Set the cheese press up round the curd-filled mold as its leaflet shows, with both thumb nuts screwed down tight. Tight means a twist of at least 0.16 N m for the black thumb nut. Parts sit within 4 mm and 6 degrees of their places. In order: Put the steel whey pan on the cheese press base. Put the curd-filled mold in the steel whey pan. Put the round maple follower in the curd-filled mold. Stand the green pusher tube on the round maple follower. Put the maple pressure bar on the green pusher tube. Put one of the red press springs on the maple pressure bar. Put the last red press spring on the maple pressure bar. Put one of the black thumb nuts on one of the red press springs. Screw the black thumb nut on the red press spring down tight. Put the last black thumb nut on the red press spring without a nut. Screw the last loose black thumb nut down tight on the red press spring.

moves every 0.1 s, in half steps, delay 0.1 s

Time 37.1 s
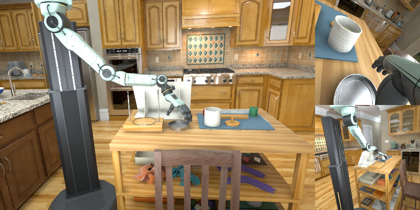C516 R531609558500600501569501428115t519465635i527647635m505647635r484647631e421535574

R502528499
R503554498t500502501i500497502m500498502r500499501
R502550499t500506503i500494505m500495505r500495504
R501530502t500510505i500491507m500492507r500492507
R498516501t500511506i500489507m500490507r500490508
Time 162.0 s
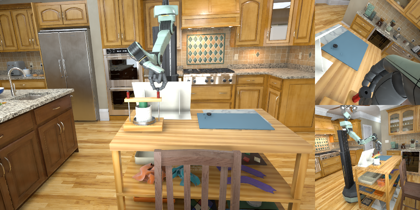C516 R499558559500600501597500476024t519535648i530579650m507578649r486552567e494520639

R498500501501568502500t502515496i499491497m500492497
R500500503501580502500
R500500503498582501500
R500500503498582501500t502516496i499490498
R500500503500582500500t502517495m500491496
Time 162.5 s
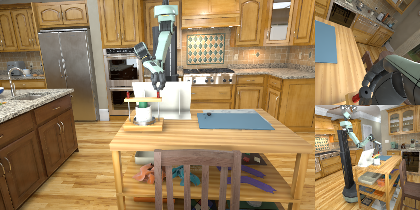C516 R499558558500600501561500421024t519535648i531579649m507578649r486552567e498535652

R500500503500582500500t502518495i498490497
R500500503500582503500t502517496
R501500502500582503500t502516496m500492497
R501500502501582502500
R501500502500582500500
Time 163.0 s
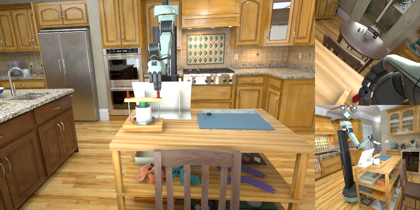C516 R500558557501600500487501401024t519535648i531579649m507578649r486552567e509544661

R500500500500582503500
R500500500500580503500
R502500499501582502500
R502500499501582502500
R502500499501582502500t501514497i499492498m500494498
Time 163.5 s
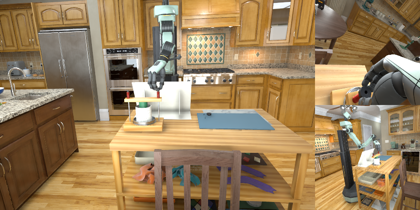C516 R499558557501600499421501439024t519535648i531578649m508577649r486552567e519543657

R502500499501580502500t501506498i499496499m500497499
R502500499501572502500t501500500i500501500m500501500
R500500500501528502500t501500500
R500502500503470500500t501500500i500501500m500501500
R500500503502432499500t500499500i500501500m500501500
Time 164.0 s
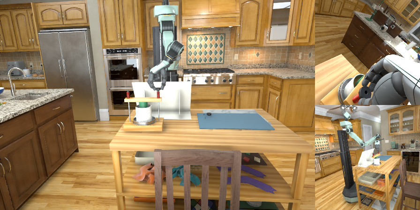C516 R499558556500600500401500483027t519533649i531580649m507579649r486552567e524533646

R500498503499418498500t500498500i500502500m500502500
R498500501497416500500t499494500i500506500m500506500r500499502
R500500500498418501500t500494500i500506500m501507500r500498506
R500500500500420500500t500496500m501505501r500497508
R498500501499420498500i500501501m500501501r500498508
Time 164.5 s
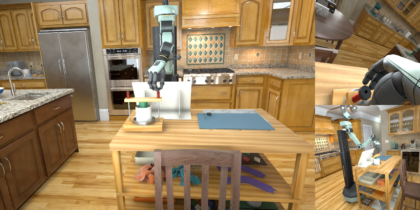C516 R500558557500600501440500420040t519527649i531586650m508586649r486550571e518543658

R496500501499420498500i500499500r500499506
R496500501500418497500m500499500r500500504
R499498498500418497500
R500500497499420496500
R499500498500420497500
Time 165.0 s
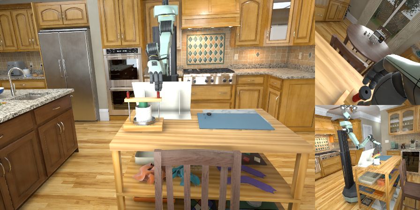C516 R500558558499600501514501401040t519526649i531586650m508586650r486548579e508544660

R497498500500420497500
R497498500500418497500t500503500i500498500m500497500
R499500498500418497500t500505500i500495500m500495500
R499498498502418499500m500495500
R499498498502420499500t500504500i500496500m500495500
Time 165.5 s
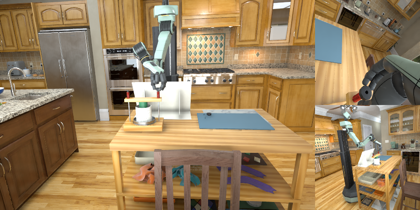C516 R499558559499600500579501439033t520530649i531583650m508582650r486548579e498533650

R499498498500432497500t500504500i500496500m500496500
R500498500502484499500t500504500i500496500m500499500
R500498503500542500500t500503499i499499500m500498499
R499498506500572500500t501514496i498494498m500493497r500500498
R501500504500582500500t503524492i498489497m499488495r500500496
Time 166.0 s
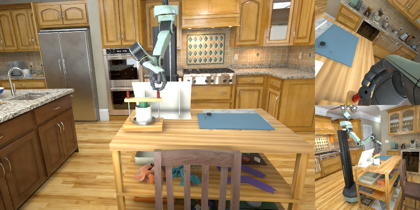C516 R499558559500600501587501451027t519534648i531580650m508579650r486548579e495526643

R501500502500584500500t503522493m499487495
R501500502500582500500i498488497m500487495r500500496
R503500500498582501500r500500497
R503500500498582501500t503520494i498489497r500500497
R503500500500582500500t503519494m499489496r500501497
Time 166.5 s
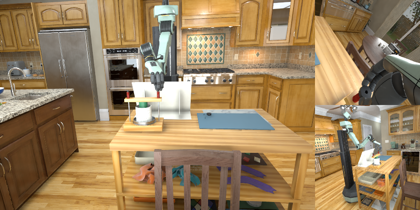C516 R499558558501600501527500404024t519536648i531579650m508578649r486548573e503541658

R503500500501580502500t502518495i499490497r500501497
R503500500500580503500i499491497r500501497
R503500500500582503500t502517495m500490496r500501497
R502498499501582502500i498492498m500491497r500501498
R502498499501582502500t502516496r500502498
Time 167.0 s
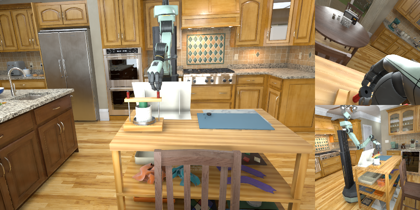C516 R499558557502600500452501412024t519535648i531579649m508578649r486550569e514545661

R502498499501582502500
R500500497501582502500
R500500497501582502500t501511497i499494499m500494498
R500500497501580502500t501504499i500499500m500499500
R500500497501560502500t500501500i500501500m500501500
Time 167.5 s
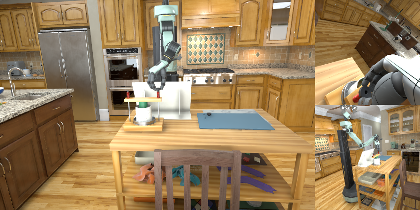C516 R499558556502600499404501471025t519534648i531579650m508577650r486552567e522538651

R500500500501506502500t501500500i500501500m500501500
R498500501501452502500t501500500i500502500m500501500
R500500503501426502500t501500500i500502500m500501500
R500500503500418500500t500497500i500504500m500504500
R498500501500416500500t499494500i500505500m500507500r500498504
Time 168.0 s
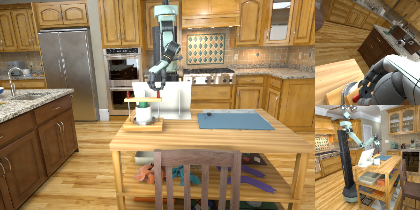C516 R499558557500600500413500450029t520532649i531581650m507580650r486552567e522539652

R497500500500418500500t500494500m501506500r500497507
R500500500499418498500m501503500r500498509
R500498500499418498500t500499500r500499507
R498498501499418498500r500499505
R497498500500418497500
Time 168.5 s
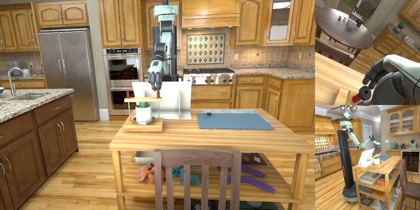C516 R500558557500600501473500404041t520526649i531586650m508586650r486549577e514545661

R497500500500420497500r500500502
R497502500500420497500
R497502500500418497500
R497500500499418498500t500501500i500499500m500499500
R497498500499418498500t500504500i500496500m500495500
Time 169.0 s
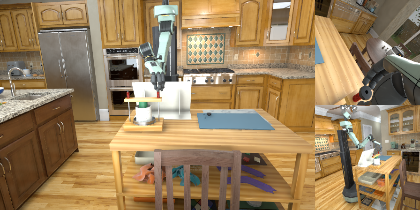C516 R499559558499600501548501412041t519526649i531586650m508586650r486548580e503540657

R499496498500416497500t500505500i500495500m500495500
R500496497502418499500t500505500i500495500m500494500
R500498497502422499500t500504500i500495500m500494500
R502500499502438499500t500504500i499500500
R501498502502468499500t500501499i499498499m500499499
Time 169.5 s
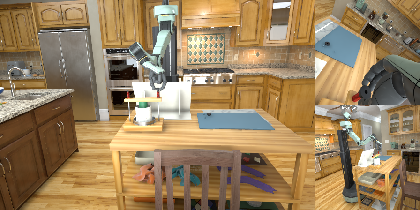C516 R499558558500600500595501470028t520533649i531580650m508579650r486548580e495524642

Rt501509498i499495499m500497498r500500498
R502500503t501517495i499490497m499493496r500500496
Rt502525492i499487496m499488495
R501498502r500500496
Ri498488497r500500497
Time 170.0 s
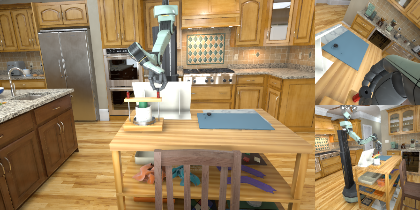C516 R499559559500600501597500478024t519535648i531578649m507577649r486549576e494520639

R501498502500512500500t502522493i498489497r500500497
R501498502500538500500t502515496i499492498m500493498r500501497
R501498502500564500500t502514496r500501497
R501498502498578501500r500501497
R501498502498582501500t503516496m500492497r500501497
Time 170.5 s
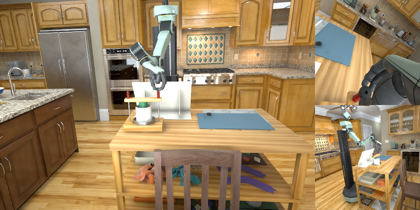C516 R499558558500600501584501446024t519535648i531578649m507578649r486550571e495527645

R501498502500582500500t503517495i498491498
R501498502500582500500t503519495i498490498m500490497r500501498
R501498502498582501500t503518495m500491497r500501499
R503500500498580501500t503517495r500501499
R502500499498580501500t502515496i499492498m500492497
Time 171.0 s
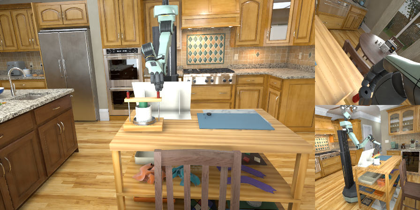C516 R499558558501600501521500402024t519535648i531578650m508577650r486551568e504542658

R502500499501580502500t502514497m500493498
R502500499501580502500t502513497i499493498m500494498
R502500499501582502500t502512497i498494498
R502500499501582502500t502511497m500495498
R502500499502580503500
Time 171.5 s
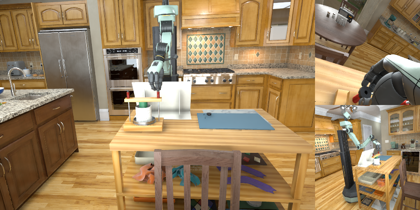C516 R499558557502600499446501416025t519534648i531578650m508577650r486552567e515545661

R503500500502582503500i499495499
R502500499501584502500t502513497i499494498
R502500499501580502500t501507499i500497499m500497499
R500500500504576502500t500499500i500499500m500499500
R500500500504540502500i500501500m500501500
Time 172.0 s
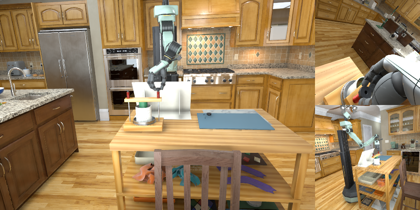C516 R499558556501600498403501477025t519534648i531579650m508577650r486552567e523537650

R499500498501482502500t500499500
R500500500500438500500i500502500m500501500
R498500501500420500500t501499500m500501500
R498500501500416500500t500496500i500505500m500505500r500500501
R500500500500418500500t500494500i500505500m500508500r500498506
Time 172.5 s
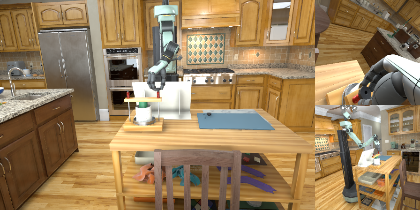C516 R499558556501600500417500444030t519531649i531580650m507579650r486552567e521540653

R499502498500420500500t500496500m501506500r500497508
R500502500499420498500r500497508
R498500501499418498500r500499506
R498500501500418497500r500500504
R498500501500420497500
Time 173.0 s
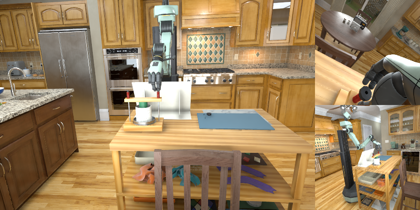C516 R500559557500600501480500402040t519526649i531585650m508586650r486548578e513545661

R499500498499420498500
R499500498500418497500r500500501
R497500500500418497500
R497500500500420497500t501502500i500498500m500498500
R500500500502418499500t501505500i500495500m500495500
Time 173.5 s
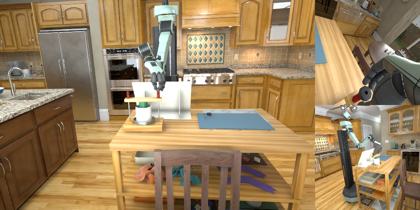C516 R499559558500600500554500416040t519526649i531585650m508586650r486548580e502539656

R500498500502416499500m500495500
R500498500502420499500t500504500i500495500m500495500
R497498500502428499500t500504500i500496500m500495500
R498498501502472499500t500504500i499500500
R500498503502530499500t500501500i499499500m500499500
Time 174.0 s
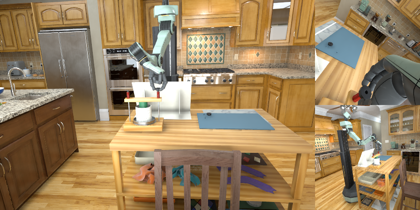C516 R499559558500600500596500471028t520532649i531580650m508579650r486548580e494523641

R500498503500566500500t501510497i499493498m499495497r500500498
R500498503500582500500t502519494i499489497m499491496r500500496
R501500502500584500500t502522493i498487496m499489495
R500498500500582500500t502520494m500489496r500500496
R500498500498582501500r500500497
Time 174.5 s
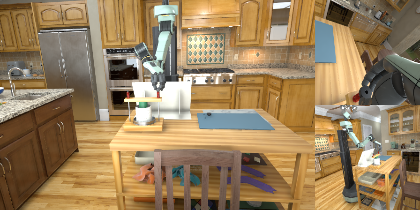C516 R499559558500600501558501418024t519535648i531579650m508578649r486548576e499536652

R501498502498580501500i498487497r500500497
R501498502498578501500r500501497
R503500500500578500500t502518495i499488497r500501497
R500500500501578502500t502517495i499489497m500491497r500501497
R500500500501580502500t502516496i498491497m500492497r500501497
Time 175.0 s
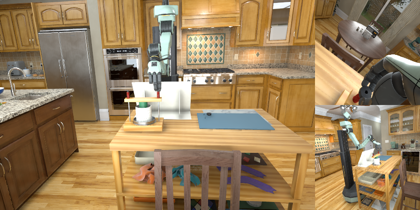C516 R499559557502600500485500401024t519535648i531578650m508577649r486549571e509545661

R502500499501580502500t502514496
R502500499501580502500t502513497i498492498m499494498r500501498
R502498499501582502500r500502499
R502498499501582502500
R502498499501582502500t501512497i499493498m500495498
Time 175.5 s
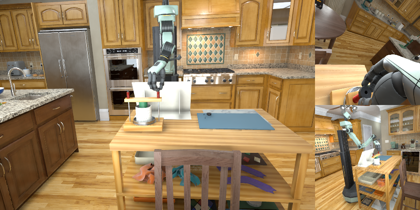C516 R499559556502600499420501440025t519534648i531578650m508577649r486552568e519543657

R502498499501580502500t501505499i500497499m500498499r500499500
R500498497503570500500t501500500i500501500m500501500
R500498500503522500500t501499500
R500500500501464502500i500501500m500501500
R500502503502432499500t501500500i500502500m500501500
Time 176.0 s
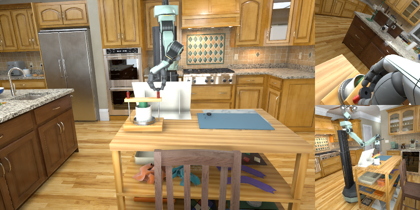C516 R498558556500600499402500482028t519532649i531579650m507578650r486551568e524533646

R500500503502420499500t500498500i500503500m500502500
R500500500500416500500t499494500i500506500m500507500r500499503
R500502500500416500500t499494500m501506500r500499506
R498502501499418498500t500497500r500499506
R498500501499420498500r500499507
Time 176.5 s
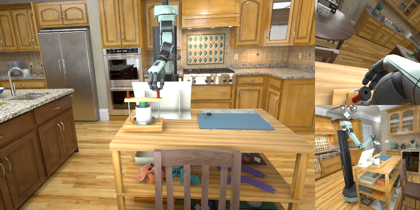C516 R499558557500600501442500419040t519526649i531585650m508585650r486550572e518543658

R498500501500420497500r500499506
R500500500500418497500
R500500500500418497500
R500502500500420497500r500500501
R498502501500420497500
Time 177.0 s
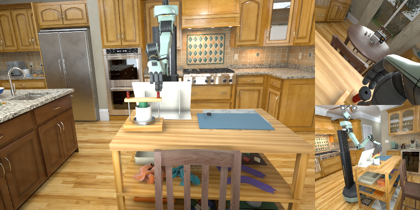C516 R500558558499600501515501401040t520526649i531585650m508586650r486549579e508544660

R498500501500418497500
R500498500500418497500t500503500i499496500m500497500
R499500498500416497500t500505500i499494500m500495500
R499500498502416499500t500505500m500495500
R500500500503422498500t500504500i500495500m500495500
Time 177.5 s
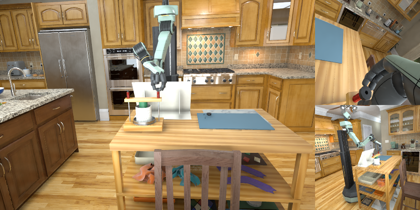C516 R499559559499600500581501441033t520530649i530581650m508582650r486549579e498533650

R501498502503432498500t500504500i500499500m500496500
R501496502500460497500t500504500m500499500
Rt501511497i499493498m500495498r500500499
R500498503500498500500t502523493i499487497m499490496r500500496
Rt502525492i499486496m499487495
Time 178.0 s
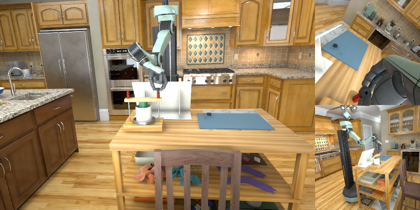C516 R499559559500600500597500477026t520534649i530578650m508579650r486549579e494520639

Rt502521493i499488496m499489495r500500496
R501498502500506500500t501520494i498489497m500489496r500500497
R501498502500530500500t501513497i499493499m500493498r500500497
R500498503500558500500t501512497m500494498r500501497
R500498503500574500500m500494498r500501497
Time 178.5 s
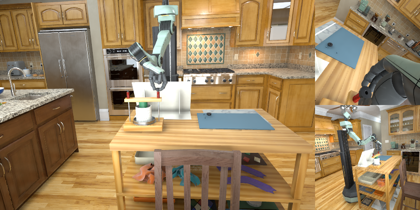C516 R499559559500600501593500462025t519534648i531577650m508578650r486549573e494523641

R500498503500582500500t502512497i499494498r500501497
R500500503500584500500t502511498r500501497
R501500502500582500500t502510498m500495498
R501498502501580502500t502509498i499495498r500501498
R501500502500580503500t503509498r500501499
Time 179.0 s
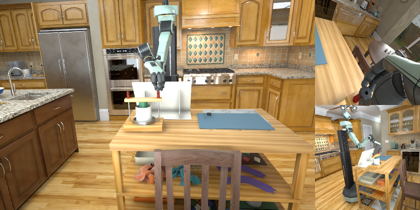C516 R500559558501600501540500408025t518534649i531577650m508579650r486551568e502539656

R501500502500582503500t503508498
R501498502500580503500t503509498m500494498
R501498502501580502500t502511498i498493499m500493498
R501498502501582502500t502512497
R500498500500582503500t502512497i498492498
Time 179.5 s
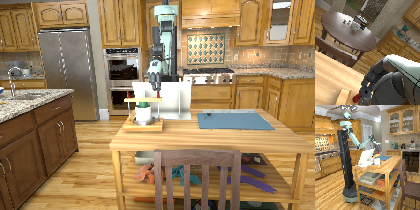C516 R500559557502600500465501406025t520534649i531578650m508578650r486551568e512545661

R500498500500580503500t502511497
R500500500501582502500t501510497i499493498m500495498
R500500500501584502500t501509497i499494498
R502500499501582502500t501506499i499497499m500497499
R502498499503576500500t500502500i500499500m500499500
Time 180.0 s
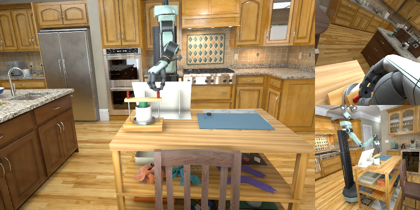C516 R499559556501600499409501459025t520533648i531577650m508578650r486551568e521540654

R500498500503554500500t501500500i500501500m500501500
R500500500501500502500t501500500i500501500m500501500
R501500502501448502500t501500500i500502500m500501500
R500500503500424500500t501500500m500501500
R498500501500418500500t500497500i500504500m500504500
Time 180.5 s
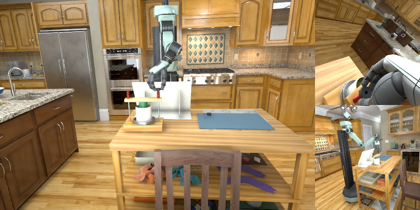C516 R499559556500600500407500463029t520532649i531580650m508580650r486551568e523536650

R498500501500416500500t499493500i500507500m500507500r500498504
R497502500500418500500t499495500m500505500r500497507
R499502498499420498500i500503500r500497508
R500500500499420498500r500499507
R498498501499420498500i500499500r500500505
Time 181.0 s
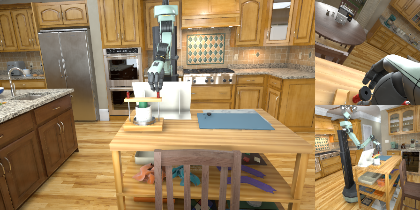C516 R500559557500600501460500408041t520526649i531587650m508586650r486548575e515545660

R498500501500422497500
R497500500500420497500
R497500500500420497500t500501500r500500501
R499500498500420497500
R500500500500418497500i500498500m500499500
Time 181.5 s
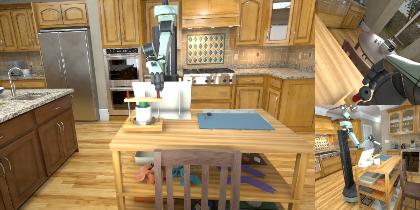C516 R499559558499600501534501406040t520526649i531586650m508586650r486548579e505542659

R500498500500418497500t500504500i500495500m500495500
R500498500500416497500t500505500i500494500
R500498500500418497500t500505500i500494500m500494500
R500498500502424499500t500505500i500495500m500495500
R497496500502450499500t499501500i500499500m500499500
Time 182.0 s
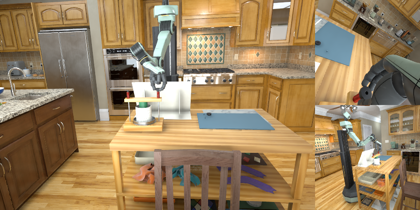C516 R499559559500600500590501457029t520532649i531579650m508580650r486548580e496528646

R498498501502506499500t500507498i499496498m500497498r500500499
R500498503500556500500t501516495i498491497m500493496r500500496
R500498503500578500500t501514496m500494497
R501498502500582500500t502516495i498490497m500492497r500500496
R501498502500582500500t503518495i498488497m500491497r500500497
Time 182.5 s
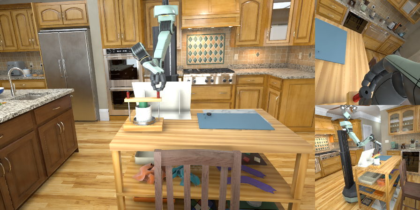C516 R499559558500600501574501433025t519535648i531578650m508579649r486548576e497531648

R501498502498582501500t504520494m499490496r500500497
R501496502498582501500r500501497
R501496502498582501500t504519494m500491497r500501497
R500498500498580501500
R500498500501580502500t503517495m500492497r500501497
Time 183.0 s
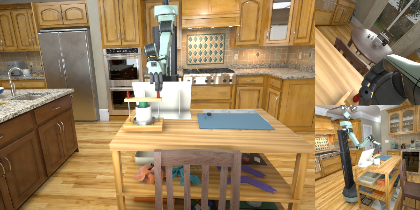C516 R500559558501600500505500400024t519535648i531578650m508578649r486549571e507544660

R503498500501582502500
R502498499501582502500t502516496i498490497m500493498r500501498
R500498500501580502500r500502498
R500498500501580502500t502515496m500494498
R502498499502582503500i499491497
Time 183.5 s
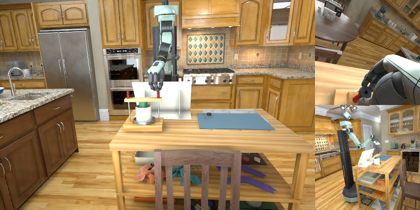C516 R499559557502600499434501425024t520534648i531578650m508577649r486552568e517544660

R502498499502584503500t502514496m500495498
R500498500501580502500t501507498i499496499m500497499
R500498500501574502500t501500500i499500500m501500500
Ri499501500m500501500
R500498500501482502500t501500500i500501500m500501500
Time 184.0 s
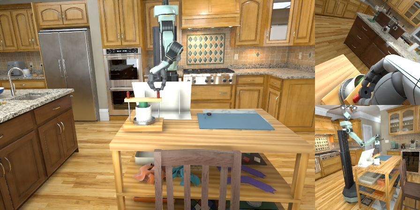C516 R498559556500600499401500487027t519532648i531578650m508578649r486552567e524534647

R500500500500438500500t501500500i500501500m500501500
R498500501500420500500t500499500i500502500m500501500
R498500501500416500500t499496500i500505500m500505500r500499501
R500500500499416498500t499494500i500506500m500506500r500498505
R498502501499418498500t500496500r500497508
